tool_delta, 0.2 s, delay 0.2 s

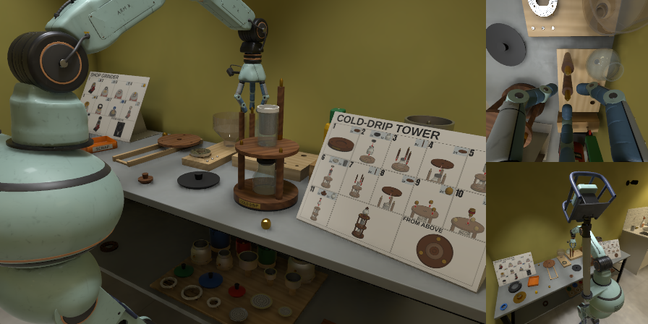R 31 258 1276, 0 100 0, 89 0 45, 35, tips 0 -25 147, 22 13 146, -22 13 146. Base. Camera 473, 0 34 94, 100 0 0

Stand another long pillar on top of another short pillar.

R498501519500500500499t500500500i500500500m500500500 B500500500
